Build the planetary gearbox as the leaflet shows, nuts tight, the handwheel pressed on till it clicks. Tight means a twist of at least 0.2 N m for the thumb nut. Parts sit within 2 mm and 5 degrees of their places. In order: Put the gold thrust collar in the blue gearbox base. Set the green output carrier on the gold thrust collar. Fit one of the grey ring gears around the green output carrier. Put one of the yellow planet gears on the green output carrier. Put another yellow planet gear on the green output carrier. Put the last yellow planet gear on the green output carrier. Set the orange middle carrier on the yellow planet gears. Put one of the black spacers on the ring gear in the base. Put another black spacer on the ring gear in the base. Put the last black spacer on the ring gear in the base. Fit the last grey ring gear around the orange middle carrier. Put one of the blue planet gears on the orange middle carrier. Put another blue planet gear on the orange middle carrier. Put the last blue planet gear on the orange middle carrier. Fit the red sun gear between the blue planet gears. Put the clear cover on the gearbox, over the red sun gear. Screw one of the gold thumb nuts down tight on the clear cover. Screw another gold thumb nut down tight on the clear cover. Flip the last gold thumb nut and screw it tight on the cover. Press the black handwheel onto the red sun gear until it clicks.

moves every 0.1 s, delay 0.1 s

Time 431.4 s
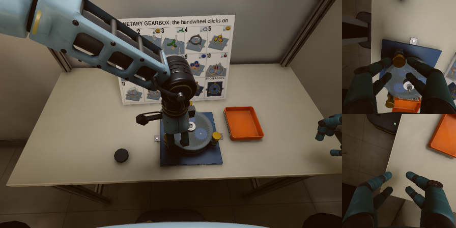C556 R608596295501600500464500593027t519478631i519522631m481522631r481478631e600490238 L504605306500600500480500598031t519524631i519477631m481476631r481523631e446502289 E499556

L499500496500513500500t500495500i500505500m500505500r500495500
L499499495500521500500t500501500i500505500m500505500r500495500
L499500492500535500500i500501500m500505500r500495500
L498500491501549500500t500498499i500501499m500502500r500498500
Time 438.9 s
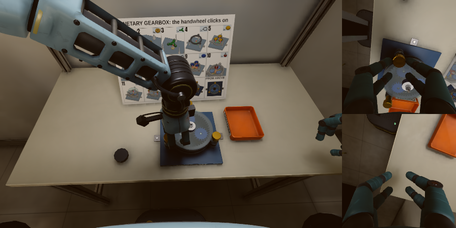C556 R608595295500600500464500593027t519478631i519522631m481522631r481478631e600490238 L504605306500600500475500597025t519520631i519479631m481479632r481521631e446502289 E499556

L500500495500522500500t500502500i500501500m500506500r500495500
L499500492500535500500r500495500
L498500490500548500500t500486495i500518493m500516493r500485494
L496500489500561500500t500475489i500533483m500529483r500472484
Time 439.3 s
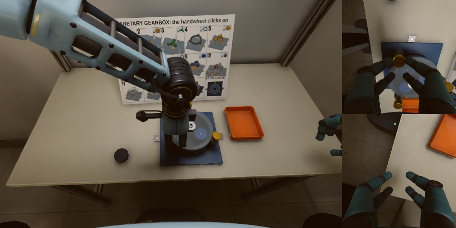C556 R608595295500600500464500593027t519478631i519522631m481522631r481478631e600490238 L504605305500600500503500600024t519521632i519480632m481485631r481516631e445503290 E499556

L494500489500569500500t500470485i500539476m500534476r500466477
L492499489500573500500t500473486i500536478m500523484r500477484
L490499490500574500500t500475488i500535480m500520487r500479487e480514508
L488499492500575500500t500476489i500534481m500519488r500480488e480514507
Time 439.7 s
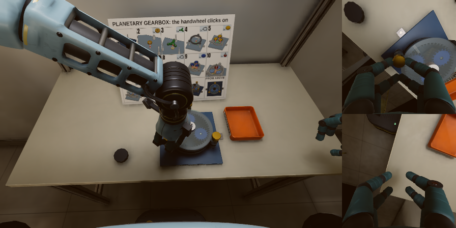C556 R608595295500600500464500593027t519478631i519522631m481522631r481478631e600490237 L502605301500600500571500571019t519518631i519482631m481496626r481506626e439508293 E499556

L487499494500575500500i500533481r500481488e479514506
L486499497500575500500e479515505
L486500499501575500500e479515505
L486499502501575500500e480515504
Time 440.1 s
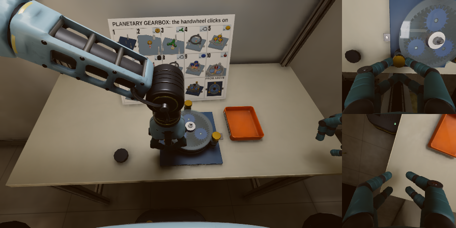C556 R607595295500600500464500593027t519478631i519522631m481522631r481478631e600490237 L499605300500600500600500494019t519518631i519482631m481496626r481506627e432512295 E499556

L487499504501575500500e482516504
L489499507500575500500t499477489i500533482m500518489r500482489e484515503
L490499509500575500500e487515503
L493499510500575500500e490514503
